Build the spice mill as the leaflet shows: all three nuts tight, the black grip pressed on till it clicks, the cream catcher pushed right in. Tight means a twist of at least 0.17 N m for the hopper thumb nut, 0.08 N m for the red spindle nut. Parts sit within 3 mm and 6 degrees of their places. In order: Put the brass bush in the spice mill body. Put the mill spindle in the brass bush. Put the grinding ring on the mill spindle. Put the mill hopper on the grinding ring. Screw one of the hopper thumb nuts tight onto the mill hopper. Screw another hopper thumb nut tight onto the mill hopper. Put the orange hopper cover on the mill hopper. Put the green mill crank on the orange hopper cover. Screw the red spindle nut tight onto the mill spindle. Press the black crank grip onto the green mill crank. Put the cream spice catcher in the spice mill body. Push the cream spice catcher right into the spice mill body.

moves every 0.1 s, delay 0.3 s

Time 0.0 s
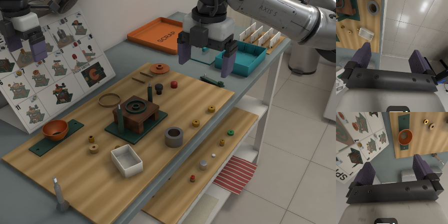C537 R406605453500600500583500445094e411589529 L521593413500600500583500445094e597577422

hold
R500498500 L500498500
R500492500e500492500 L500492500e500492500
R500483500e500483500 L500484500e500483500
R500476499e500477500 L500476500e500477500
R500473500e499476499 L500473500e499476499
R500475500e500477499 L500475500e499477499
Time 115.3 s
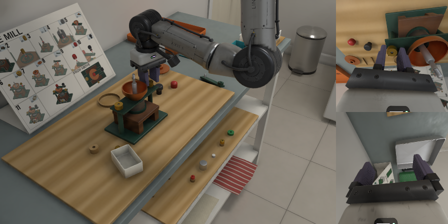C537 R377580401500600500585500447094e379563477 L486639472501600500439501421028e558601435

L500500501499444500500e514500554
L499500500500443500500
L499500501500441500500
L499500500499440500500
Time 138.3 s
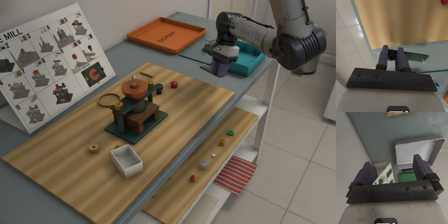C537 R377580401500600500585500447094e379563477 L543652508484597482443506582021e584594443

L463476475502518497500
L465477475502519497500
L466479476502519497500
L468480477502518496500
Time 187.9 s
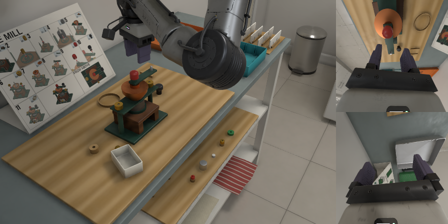C537 R377580401500600500585500447094e379563477 L481614470500600500437500577047e521582401

L516530540501508500500
L513537534501507500500
L511543527500507500500
L508547521500507500500
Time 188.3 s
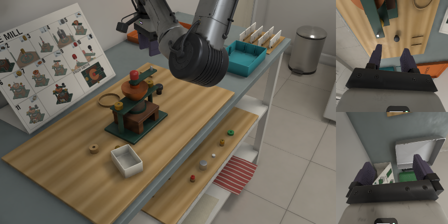C537 R377580401500600500585500447094e379563477 L488620487500600499445500583047e517587411

L506549515501506500500
L504549508501505500500
L502543504500504500500
L500532501
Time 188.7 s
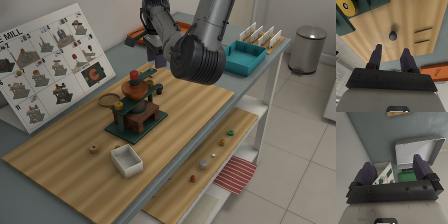C537 R377580401500600500585500447094e379563477 L492639498500600500453500588047e518592420

L500519500501501500500
hold
L500501500
hold
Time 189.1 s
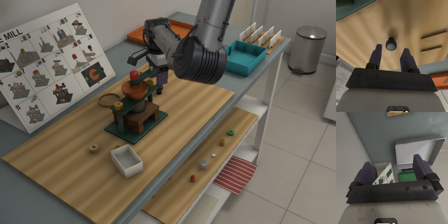C537 R377580401500600500585500447094e379563477 L492656500500600500458500591047e520595424

hold
L500507499
L500514498
L500517498e506504505
L500515499e510506507
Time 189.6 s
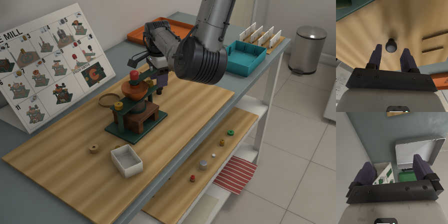C537 R377580401500600500585500447094e379563478 L492656500500600500458500591047e520595424

L500510500e509505505
hold
hold
hold
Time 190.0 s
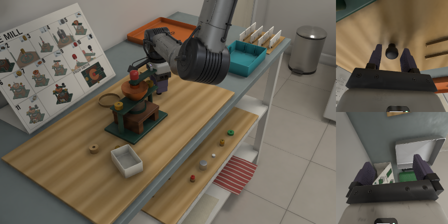C537 R377580401500600500585500447094e379563477 L492662499500600500458500591047e522596426

hold
L500500500499500500472
hold
hold
hold
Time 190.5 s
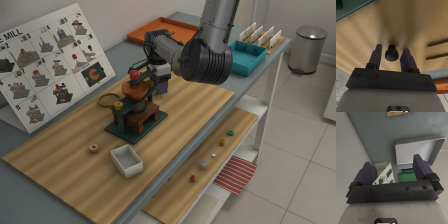C537 R377580401500600500585500447094e379564477 L492663499500600500458500591047e523597426

hold
hold
hold
hold
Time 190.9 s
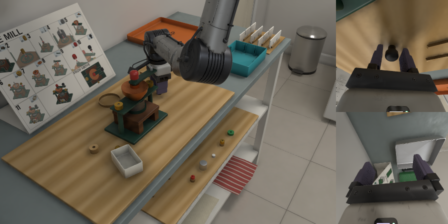C537 R377580401500600500585500447094e379564477 L492663499500600499458500591038e523597426

L500498500
L500492500
L500485500
L500481499
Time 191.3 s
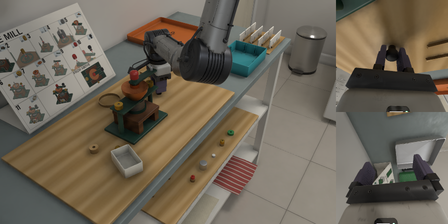C537 R377580401500600500585500447094e379564477 L492663499500600500458500591028e523597426

L500482500
L500490500
hold
L500500500
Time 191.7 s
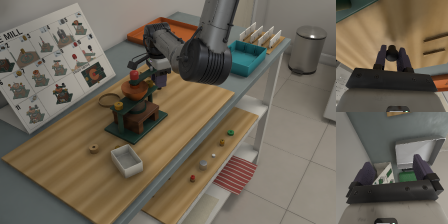C537 R377580401500600500585500447094e379564477 L492656499500600500458500591028e522596425

hold
L500498500
L500490499
L499480498
L498467494
